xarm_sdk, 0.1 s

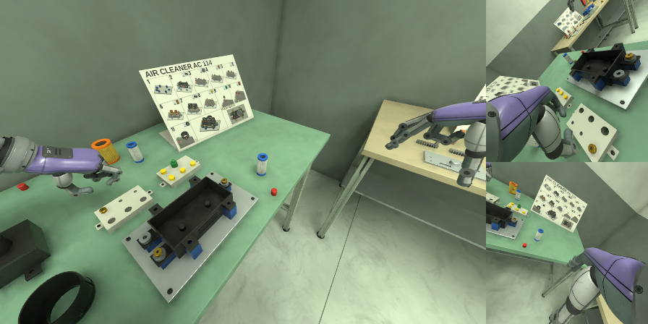R 438 -349 1052, 0 0 -100, 90 43 0, 96, tips 15 -12 123, 23 106 124, 6 106 125, -10 41 66. L 459 344 942, 14 6 -99, -56 83 -3, 14, tips 17 -26 106, 17 -68 108, 6 -43 74, -10 -41 65. Base. Head 0 41. Camera 186 0 1267, 75 0 -66, 0 -100 0
right.set_servo_cartesian([438.2, -349.5, 1052.0, -179.7, -0.1, 115.7])
right.set_gripper_position(850)
right.move_thumb(15.3, -12.4, 123.0)
right.move_index(23.2, 106.4, 124.0)
right.move_middle(6.0, 105.9, 125.5)
right.move_ring(-9.9, 40.6, 65.9)
left.set_servo_cartesian([459.2, 343.7, 942.3, -178.3, 8.6, -145.4])
left.set_gripper_position(127)
left.move_thumb(17.0, -26.1, 106.2)
left.move_index(17.2, -67.6, 108.0)
left.move_middle(6.5, -43.5, 73.9)
left.move_ring(-9.9, -40.7, 65.5)
base.move(0.0, 0.0, 0.0)
head.move(0.1, 41.2)

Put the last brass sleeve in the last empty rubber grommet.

right.set_servo_cartesian([438.5, -349.5, 1051.9, -179.7, -0.1, 115.6])
right.move_thumb(15.3, -12.4, 123.1)
right.move_index(23.1, 105.8, 124.6)
right.move_middle(6.0, 105.7, 125.4)
right.move_ring(-9.9, 40.6, 66.1)
left.set_servo_cartesian([451.5, 363.6, 908.9, -178.2, 8.7, -153.2])
left.move_middle(5.7, -44.0, 73.9)
left.move_ring(-9.9, -40.7, 64.9)
base.move(0.0, -0.1, 0.0)
